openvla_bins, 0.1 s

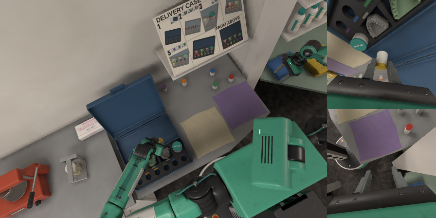R 620 -178 1257, -28 46 84, -27 -88 39, 52. L -23 178 1269, 34 -11 94, -89 -36 28, 29. Base. Camera 1365, -14 -37 -92

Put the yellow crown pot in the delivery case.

128 128 128 128 128 128 121 124 143 124 130 130 129 56 128 128 128
